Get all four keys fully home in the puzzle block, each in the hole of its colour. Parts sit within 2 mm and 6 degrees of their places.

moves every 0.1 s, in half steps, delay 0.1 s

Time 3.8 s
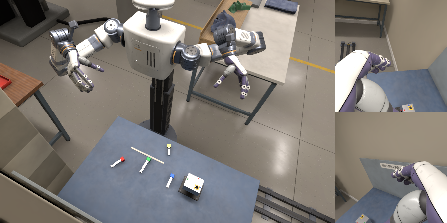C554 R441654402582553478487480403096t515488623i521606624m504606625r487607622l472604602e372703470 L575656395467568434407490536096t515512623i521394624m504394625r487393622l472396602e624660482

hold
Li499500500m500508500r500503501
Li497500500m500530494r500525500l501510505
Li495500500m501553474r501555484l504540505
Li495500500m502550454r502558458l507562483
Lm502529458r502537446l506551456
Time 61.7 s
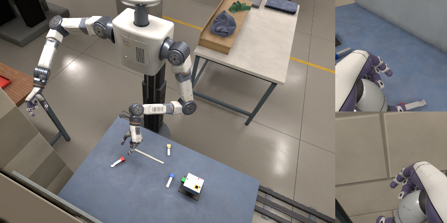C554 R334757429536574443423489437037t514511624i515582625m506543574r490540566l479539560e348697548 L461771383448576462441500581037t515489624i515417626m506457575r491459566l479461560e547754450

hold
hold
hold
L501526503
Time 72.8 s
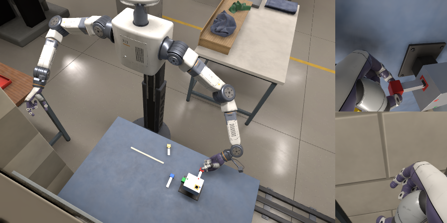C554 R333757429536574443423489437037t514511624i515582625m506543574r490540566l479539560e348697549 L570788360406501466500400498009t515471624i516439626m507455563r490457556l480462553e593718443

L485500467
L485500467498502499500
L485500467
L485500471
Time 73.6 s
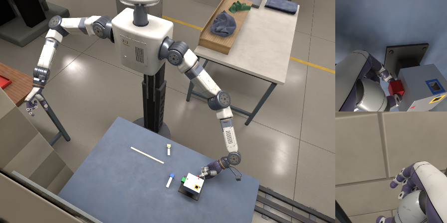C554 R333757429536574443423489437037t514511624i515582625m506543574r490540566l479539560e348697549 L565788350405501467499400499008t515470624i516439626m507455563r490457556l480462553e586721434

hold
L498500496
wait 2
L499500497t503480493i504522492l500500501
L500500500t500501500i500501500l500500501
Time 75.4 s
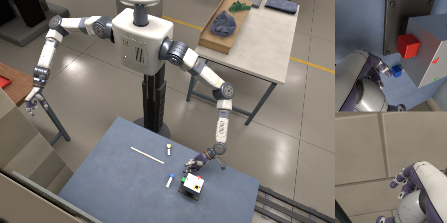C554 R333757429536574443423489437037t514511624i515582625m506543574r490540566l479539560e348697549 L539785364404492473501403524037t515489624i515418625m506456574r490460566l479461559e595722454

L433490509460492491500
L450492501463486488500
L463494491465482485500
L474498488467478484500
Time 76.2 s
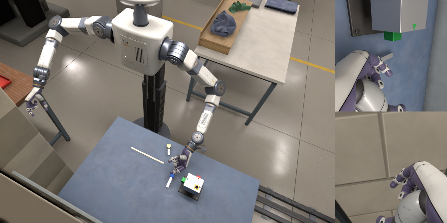C554 R333757429536574443423489437037t514511624i515582625m506543574r490540566l479539560e348697549 L526783362411496454472426561037t515489624i515418625m506456574r490460566l478461559e587734470

L501500498475472479500
L502500501479472477500
L506500506480470475500e484512521
L507500511482470477500
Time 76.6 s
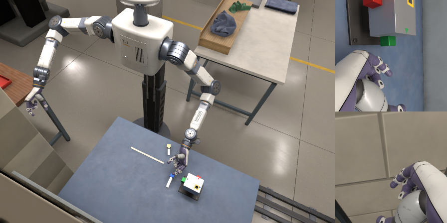C554 R333757429536574443423489437037t514511624i515582625m506543574r490540566l479539560e348697549 L527783361421500438450442564037t515489624i515418625m506456574r490460566l478461559e583737474

L507502519484468476500
L506500525488468474500
L506500532491468473500
L507502538494468472500
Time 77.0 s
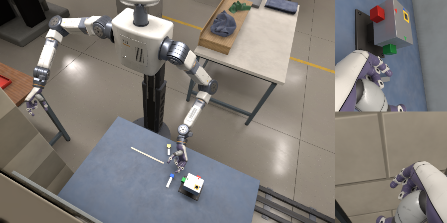C554 R333757429536574443423489437037t514511624i515582625m506543574r490540566l479539560e348697549 L528784364435506425430456557037t515489624i515418625m506456574r490460566l478461559e579740480

L507502545498468473500
L503502552504468472500
L501502558510470473500
L498504563514470474500
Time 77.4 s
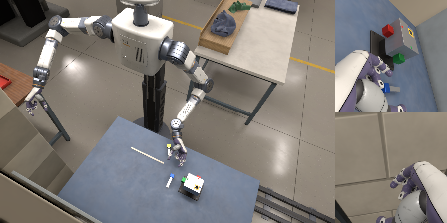C554 R333757429536574443423489437037t514511624i515582625m506543574r490540566l479539560e348697549 L530785373454517413413471540037t515489624i515418625m506456574r490460566l478461559e572744489

L498504567518472476500
L494504569521476475500
L490504572527478477500
L487502572530480479500
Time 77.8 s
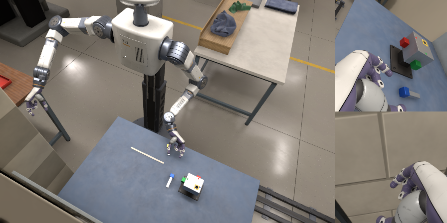C554 R333757429536574443423489437037t514511624i515582625m506543574r490540566l479539560e348697549 L531786387475535410404483521037t515489624i515418625m506456574r490460566l478461559e564745498

L483502572533484481500e471504531
L481502571537486483500e488502511
L480502565537490486500e491502504
L478500557538492489500e490506496
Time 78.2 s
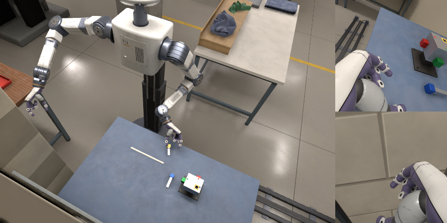C554 R333757430536574443423489437037t514511624i515582625m506543574r490540566l479539560e348697549 L528787401490557419401493507037t515489624i515418625m506456574r490460566l478461559e560746502

L478502545537496490500e494510484
L481502533531498492500e490512482
L485504519526498493500e485512486
L490504508518498495500
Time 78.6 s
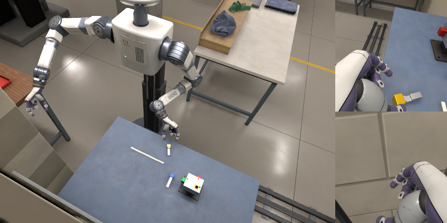C554 R333757429536574443423489437037t514511624i515582625m506543574r490540566l479539560e348697549 L525788411497575434400498503037t515489624i515418625m506456574r490460566l478461559e558748500

hold
hold
hold
hold
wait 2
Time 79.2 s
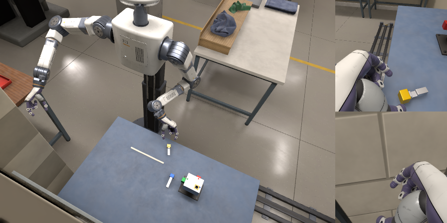C554 R333757429536574443423489437037t514511624i515582625m506543574r490540566l479539560e348697549 L524789411499579438400500502037t515489624i515418625m506456574r490460566l478461559e557748499

L501500498
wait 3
L500514493t500495500i500505500
L500528486
L500538481i500505500
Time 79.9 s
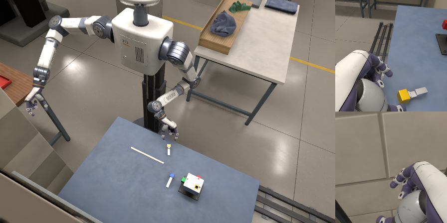C554 R333757429536574443423489437037t514511624i515582625m506543574r490540566l479539560e348697549 L524792409499579438400500502031t515485624i515422625m506456574r490460566l478461559e556749498

L500540481t500496500i500505500
L500538481i500505500
L499536483t500496500i500505500
L499528487t500496500i500505500
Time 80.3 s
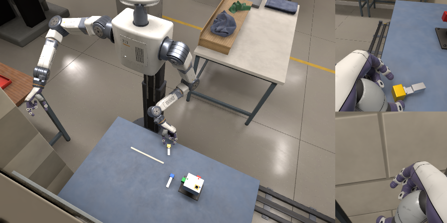C554 R333757429536574443423489437037t514511624i515582625m506543574r490540566l479539560e348697549 L524800406499579438400500502024t515481624i516428625m506456574r490460566l478461559e555751496

L499522490t500496500i500505500
Lt500496500i500505500
Lt500496500i500505500
L500500500t500496500i500505500
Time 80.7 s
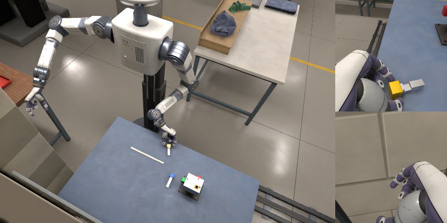C554 R333757429536574443423489437037t514511624i515582625m506543574r490540566l479539560e348697549 L524802405499579438400500502017t515477624i516433625m506456574r490460566l478461559e554751494

Lt500496500i500505500
Lt500496500i500505500
Lt500495500i500505500
Lt500499500i500502500
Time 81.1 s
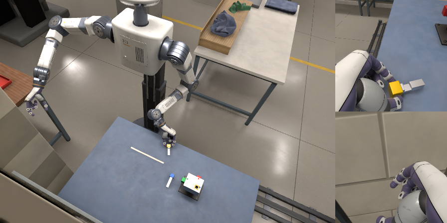C554 R333757429536574443423489437037t514511624i515582625m506543574r490540566l479539560e348697549 L524802405499579438400500502011t515473625i516437626m506456574r490460566l478461559e554751494

Lt501485495i502516494m500500498r500500498l501500499
Lt502470488i505529486m500500497r500500497l501500497
L500498500t504461482i507537479m500500497
L500486500i507535480m500500497r500500497l501500497
L500470500t505461482i507536480m500500497r500500497
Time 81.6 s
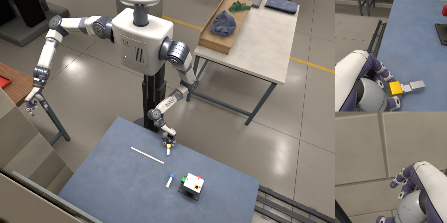C554 R333757429536574443423489437037t514511624i515582625m506543574r490540566l479539560e348697549 L524801405499579439400500502009t514471624i516439625m506456571r490460563l479461556e554751495

L500454500m500500497l500500498e508498498
L500444500m500500497r500500497l500500498e509498496
L500446500
L500456500t507461482m500500497r500499497l500499498
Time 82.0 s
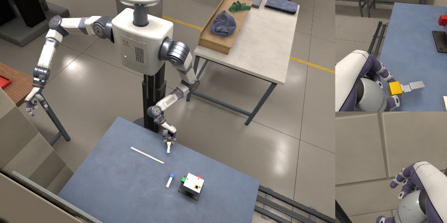C554 R333757429536574443423489437037t514511624i515582625m506543574r490540566l479539560e348697549 L524790405498579439400500502009t514471624i516439625m506456567r490460559l479461554e555751494

L500476500
L500490500m500500497r500499498l500499498
hold
hold
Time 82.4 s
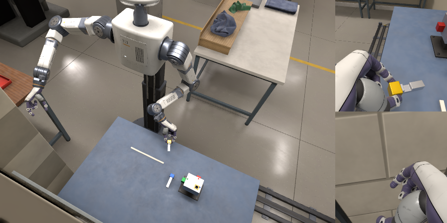C554 R333757429536574443423489437037t514511624i515582625m506543574r490540566l479539560e348697549 L524788405499579439400500502009t515471624i516439625m506456564r490459557l478459551e556751495

Lm500499499r500499499l502502503
hold
hold
Ll501501501
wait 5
L508498495495506497500
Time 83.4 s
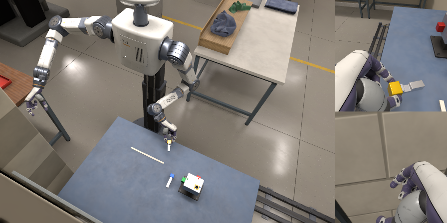C554 R333757429536574443423489437037t514511624i515582625m506543574r490540566l479539560e348697549 L524788405499579438400500502009t515471624i516439625m506455563r491458557l480462554e556751495

L515496491488514492500
L526492486481522488500
L535486482477528483500
L539482480473530478500
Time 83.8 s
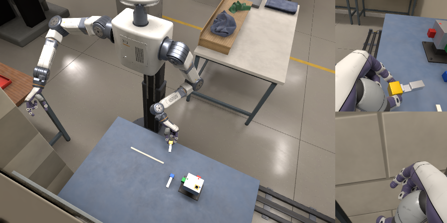C554 R333757429536574443423489437037t514511624i515582625m506543574r490540566l479539560e348697549 L528786402496572431401508514009t515471624i516440625m506455563r491458557l480462554e565746495

L540480478473532476500
L538480477474532474500
L537478476475532472500
L534478477476532471500e565454468
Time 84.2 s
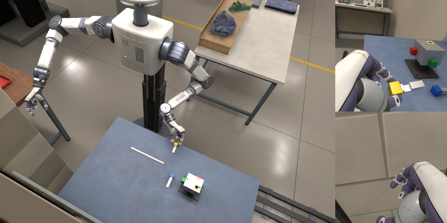C554 R333757429536574443423489437037t514511624i515582625m506543574r490540566l479539560e348697549 L536781396490559420411532534009t515471624i516440625m506455563r491458557l480462554e579738492

L529480476478532472500
L525482476478534472500
L523484475478534472500
L522484473478534472500
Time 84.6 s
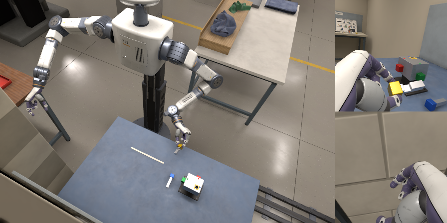C554 R333757429536574443423489437037t514511624i515582625m506543574r490540566l479539560e348697549 L540778392483550415427551545009t515472624i516440625m506455563r491458557l480462554e590729484

L521486471481534471500
L519486467481534471500
L515488465481532471500
L515490462479532470500
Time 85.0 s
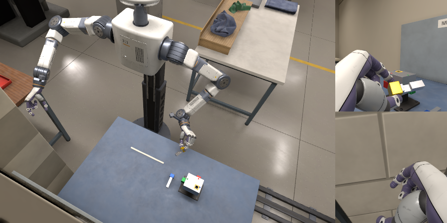C554 R333757429536574443423489437037t514511624i515582625m506543574r490540566l479539560e348697549 L544775386473543414450570551009t515472624i516440625m506455563r491458557l480462554e597722476

L514490459479532470500
L515490455479532470500
L512488451479532470500
L510484447477532469500
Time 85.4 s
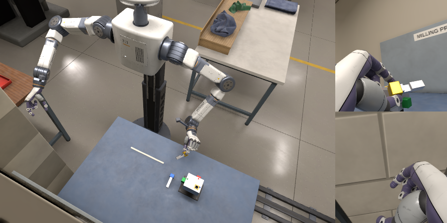C554 R333757429536574443423489437037t514511624i515582625m506543574r490540566l479539560e348697549 L546772376461536416480586546009t515472624i516440625m506455563r491458557l480462554e599717465

L507482445476530471500
L502482444476530471500
L498480444477530469500
L493476444477530469500
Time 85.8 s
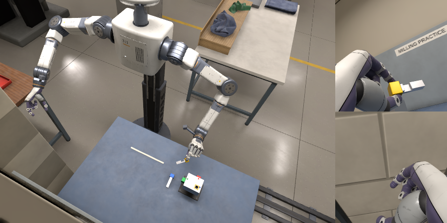C554 R333757429536574443423489437037t514511624i515582625m506543574r490540566l479539560e348697549 L546769366452532419504594535009t515472624i516440625m506455563r491458557l480462554e599714455

L489474446477530469500
L487474449477530469500
L487476454478528467500
L486476458481528467500
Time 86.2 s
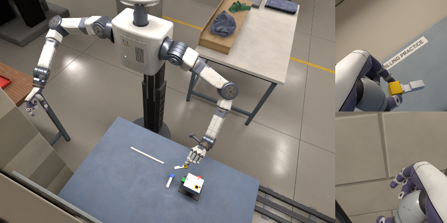C554 R333757429536574443423489437037t514511624i515582625m506543574r490540566l479539560e348697549 L543764357443532424530594517009t515472624i516440625m506455563r491458557l480462554e598712445

L485476460482528465500
L488480464482528465500
L491484466481526462500
L496486469484524462500
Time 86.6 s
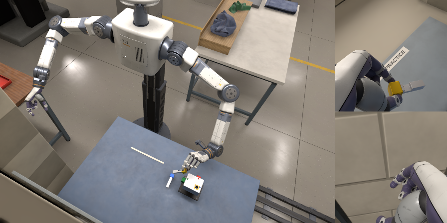C554 R333757429536574443423489437037t514511624i515582625m506543574r490540566l479539560e348697549 L541760350438537431553585498009t515472624i516440625m506455563r491458557l480462554e596708437

L499488471485524460500
L504490474485522460500
L511492476485520457500
L518494476487518456500
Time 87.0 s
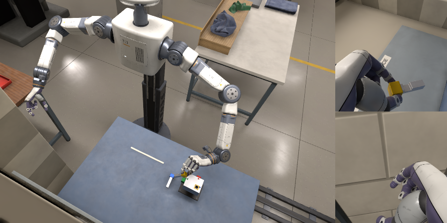C554 R333757429536574443423489437037t514511624i515582625m506543574r490540566l479539560e348697549 L541759344440547436573566480009t515472624i516440625m506455563r491458557l480462554e596703432

L524496477487518456500
L531498477488516455500
L536498478488514455500
L540498478488510455500
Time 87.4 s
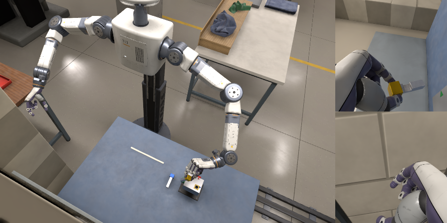C554 R333757429536574443423489437037t514511624i515582625m506543574r490540566l479539560e348697549 L548759339451560437587536466009t515472624i516440625m506455563r491458557l480462554e596697428

L545500481488510455500
L546500484489508458500
L540502485492506464500
L530504490495502471500
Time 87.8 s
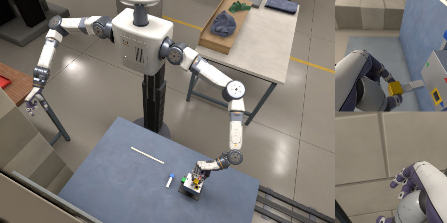C554 R333757429536574443423489437037t514511624i515582625m506543574r490540566l479539560e348697549 L556759336463567435591511460009t515472624i516440625m506455563r491458557l480462554e597692427

L520504494497500479500
L508504498
hold
hold
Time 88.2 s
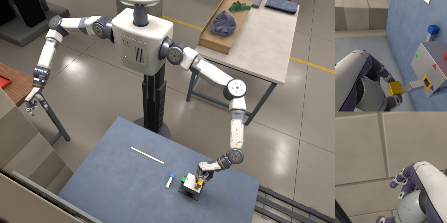C554 R333757429536574443423489437037t514511624i515582625m506543574r490540566l479539560e348697549 L559760335470569434592502460009t515472624i516440625m506455563r491458557l480462554e597690427

hold
hold
hold
L499500502
L498500503
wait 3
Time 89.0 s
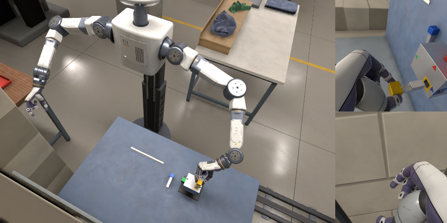C554 R333757429536574443423489437037t514511624i515582625m506543574r490540566l479539560e348697549 L559761336470569435592502460009t515472624i516440625m506455563r491458557l480462554e597690427

L499504497
L500508496
L499510497
L500510500
L500508500
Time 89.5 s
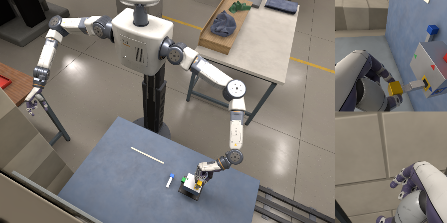C554 R333757429536574443423489437037t514511624i515582625m506543574r490540566l479539560e348697549 L559762335469569435592502460009t515472624i516440625m506455563r491458557l480462554e596692427

L500508500
L500508500
L500508500
L500506500
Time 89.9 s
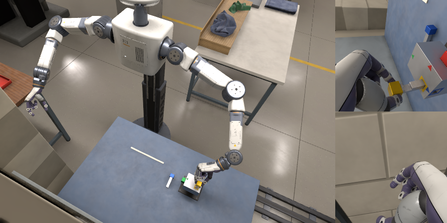C554 R333757429536574443423489437037t514511624i515582625m506543574r490540566l479539560e348697549 L559764335470569435592502460009t515472624i516440625m506455563r491458557l480462554e596693426

hold
hold
hold
L500506500
L500516500499502497500
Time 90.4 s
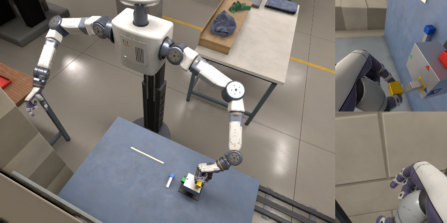C554 R333757429536574443423489437037t514511624i515582625m506543574r490540566l479539560e348697549 L559764335470569434592502460009t515472624i516440625m506455563r491458557l480462554e596693426

L499524502
L500528500
L500532500498500499500
L499534502
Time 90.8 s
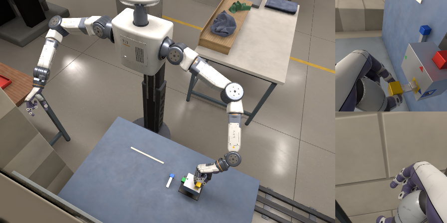C554 R333757429536574443423489437037t514511624i515582625m506543574r490540566l479539560e348697549 L559769335470569435591501459009t515472624i516440625m506455563r491458557l480462554e594697425

L499530502498502499500
L500526500
L500520500
L500516500
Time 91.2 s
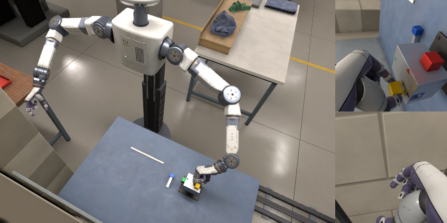C554 R333757429536574443423489437037t514511624i515582625m506543574r490540566l479539560e348697549 L559775335469569434591500458009t515472624i516440625m506455563r491458557l480462554e592701424

hold
hold
hold
L500504500500500500500
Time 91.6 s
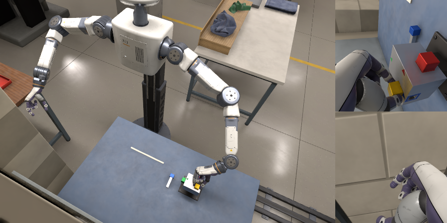C554 R333757430536574443423489437037t514511624i515582625m506543574r490540566l479539560e348697549 L559776335469568434591500458009t515472624i516439625m506455563r491458557l480462554e592701424

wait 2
Lt503479493i504520492l499500500
L500502500t501500500i500501500l500500501
L500500500t500502500i499498500l501500500
L500500500t500504500i499496500l501500500
L500498500t500508500i499490500m500500502r500501502l500500501
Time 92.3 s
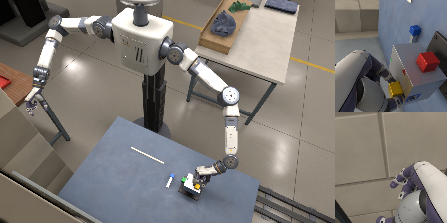C554 R333757429536574443423489437037t514511624i515582625m506543574r490540566l479539560e348697549 L559775335469569434591500458014t515475624i515437625m506455563r491458557l480462554e592701424

L498494499t500518499i500479499m500501506l500500503
L497486498505494496500t500513500i500483500m500501504r500501506
L490478494510486492500t500507500i500491500m500500506r500501504
L479472482511474493500m500500505l500500501
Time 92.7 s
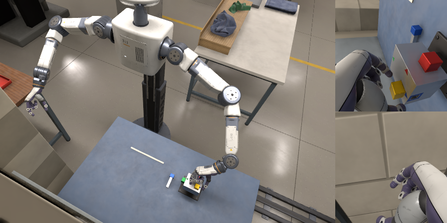C554 R333757429536574443423489437037t514511624i515582625m506543574r490540566l479539560e348697549 L558773335474571435592499462038t515489624i515418625m506456569r491460562l479462557e593698425

L468466472512462500500m500500505r499500502
L457466468508454510500m500501503l500499501
L454472468506452516500r500500502
L452478472506452520500r500500502l500499501
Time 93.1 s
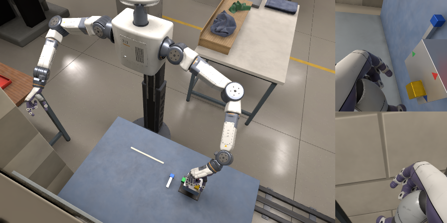C554 R333757429536574443423489437037t514511624i515582625m506543574r490540566l479539560e348697549 L551768329489575435599505489037t515489624i515418625m506457574r490460564l479462558e595693425

L451484476506454525500r500500502
L451490483509456527500l500500501
L454496487511456528500r500500501
L455500493511456528500
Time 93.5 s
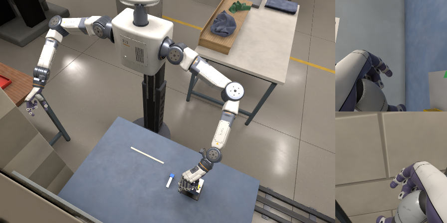C554 R333757429536574443423489437037t514511624i515582625m506543574r490540566l479539560e348697549 L542765325496578437595522521037t515489624i515418625m506457574r490460566l478461559e595694425

L456506498511456528500
L459512505515458529500
L461514509515458529500
L463518514517460530500
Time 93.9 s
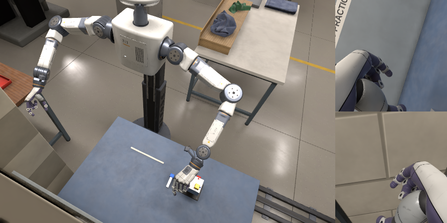C554 R333757429536574443423489437037t514511624i515582625m506543574r490540566l479539560e348697549 L534767326498583444579535550037t515489624i515418625m506457574r490460566l478461559e594698425

L462522519517460530500
L463524524519460529500
L466526528519460529500
L469526530519460529500
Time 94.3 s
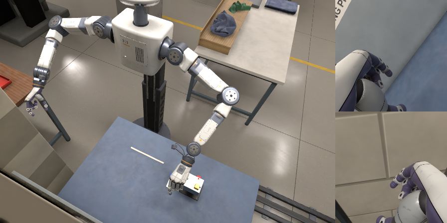C554 R333757429536574443423489437037t514511624i515582625m506543574r490540566l479539560e348697549 L526773332494589455551541576037t515489624i515418625m506457574r490460566l478461559e592705427

L470528533519462529500
L473526535519462529500
L475526539518460528500
L480524539518460528500
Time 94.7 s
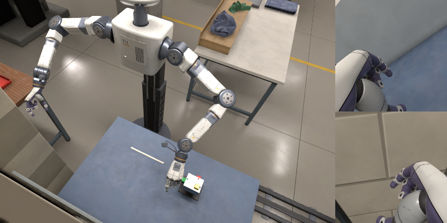C554 R333757429536574443423489437037t514511624i515582625m506543574r490540566l479539560e348697549 L521778339486593465520538590037t515489624i515418625m506457574r490460566l478461559e590713431

L483524541518460528500
L487520539517458530500
L489520540515458529500
L495518537513456527500
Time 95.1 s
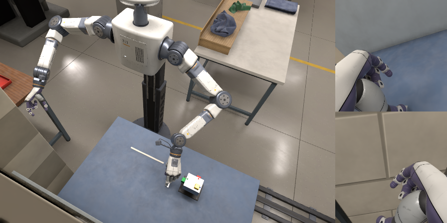C554 R333757429536574443423489437037t514511624i515582625m506543574r490540566l479539560e348697549 L518782346478593469491529595037t515489624i515418625m506457574r490460566l478461559e588722437

L502516537512456526500
L506514535511456528500
L511514535509456527500
L515512533507454526500
